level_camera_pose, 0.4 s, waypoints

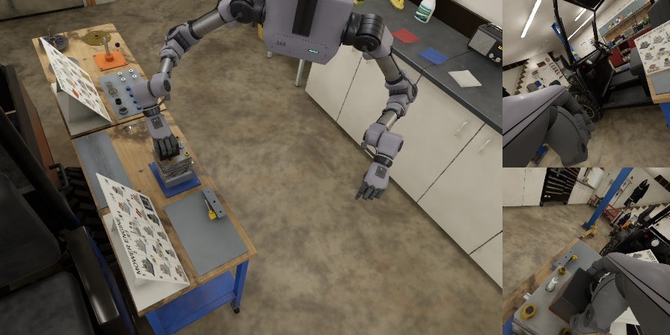R -243 1052 922, 2 100 2, 54 1 -84, 59, tips 15 9 124, 24 84 125, 5 83 125, -14 83 122, -35 80 109. L 482 1011 688, -23 94 -27, 35 34 87, 0, tips 21 -44 80, 20 -47 125, 5 -44 74, -11 -40 66, -27 -37 60. Base. Camera 1256, 7 78 62, 100 -9 0
R439763481502600502554501416059t500500500i500500500m500500500r500500500l500500500 L621753422477594473535534587000t500500500i500500500m500500500r500500500l500500500 B500500500

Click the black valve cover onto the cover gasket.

R439764481502600502554501416044t499512500i501496500m501497500r500499500l499499500 Lt500499500
